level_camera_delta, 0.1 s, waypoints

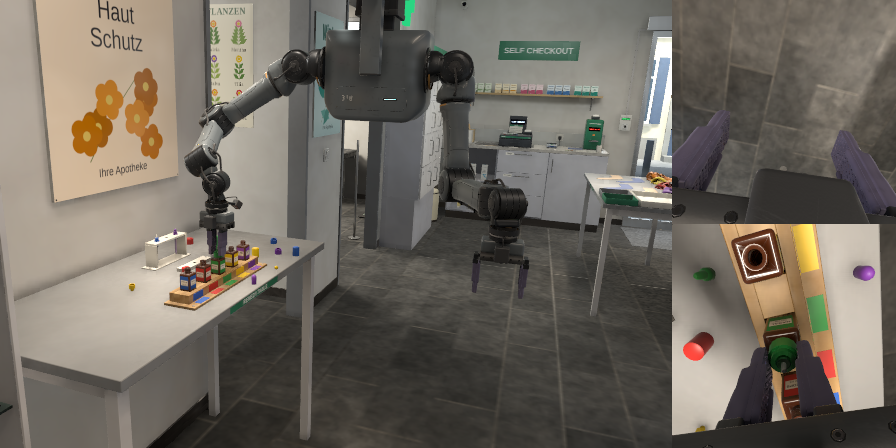R -346 487 1588, -1 100 0, 92 1 -39, 24. L 399 448 1217, 0 100 0, -96 0 29, 94. Base. Camera 1473, 1 24 97, 100 -3 0

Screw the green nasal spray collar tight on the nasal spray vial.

R502501500500575499494 L500500501 B500500500
